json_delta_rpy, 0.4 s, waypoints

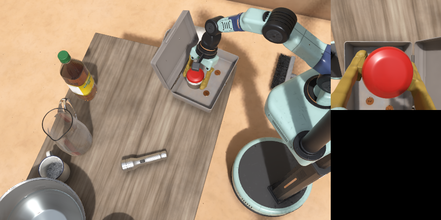R 334 294 1014, -14 40 -91, 94 35 0, 61. Camera -164 570 2081, 38 -11 -92, -45 -89 -8

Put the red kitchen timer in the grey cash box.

{"arm": {"position": {"x": -0.5, "y": -0.6, "z": -51.1}, "grip": 0.51}}
